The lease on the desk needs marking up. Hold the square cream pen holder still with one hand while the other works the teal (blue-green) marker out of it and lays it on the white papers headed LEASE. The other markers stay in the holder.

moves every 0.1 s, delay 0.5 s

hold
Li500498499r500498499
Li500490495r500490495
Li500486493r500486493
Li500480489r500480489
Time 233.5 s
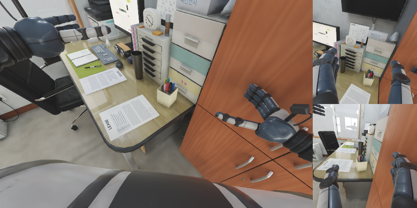C549 R563570317446507584582482554126t500425645i523574647m500574647r477574647e611489269 L449524346559507581581488442126t500576645i523426647m500426647r477426647e351536253

Li500485491r500485491
Li500487491r500487491
Li500491492r500491492
hold
Rt500501500i500499500m500499500r500499500 Lt500499500i500496497m500501500r500496497
R497500504498499500500t500509500i500495500m500495500r500495500 L505504504498498501500t500491500m500509500
R491500511495497500500t500505500 L513510510495496501500t500488500m500512500
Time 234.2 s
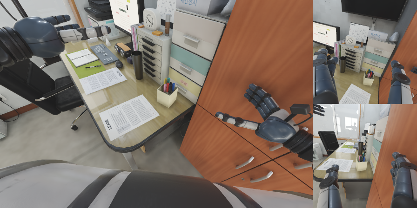C549 R563570317446507584582482554126t500425645i523574647m500574647r477574647e611489269 L449524346559507581581488442126t500576645i523407637m500426647r477407637e351536253

R484503519492495500500t500504500i500496500m500496500r500496500 L523518516491493502500t500489500m500511500
R478506523490493500500t500502500i500496500m500496500r500496500 L530525521488490504500t500491499m500511499
R475511524489493499500t500503500i500496500m500496500r500496500 L535528523488488504500t500492500m500511500
R473515523489494499500 L537529522488488504500t500493500m500511500
R472519522489495499500t500500499i500501500m500501500r500501500 L537530520487488504500t500494500m500512500
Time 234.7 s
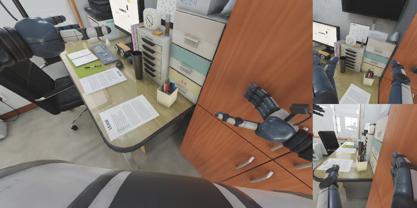C549 R562570317446508584582483554126t500427645i523572647m500572647r477572647e611488270 L449525347558508581581488443126t500574645i523397629m500429647r477397629e352535254

R473522520490496498500t500504501i500498500m500498500r500498500 L537531519487488505500t500493500m500512500
R475525518492498498500t500501500i500499500m500499500r500499500 L538532518488488505500t500493499m500512500e562476552
R477528518493500498500t500504501i500497500m500497500r500497500 L538532518489487505500t500492499m500512500e566485548
R479529519494502498500t500499500i500501500m500501500r500501500 L538532517489487505500t500491500m500512500
R481530519496503498500t500504500i500498500m500498500r500498500 L538531517490487504500t500491500m500512500
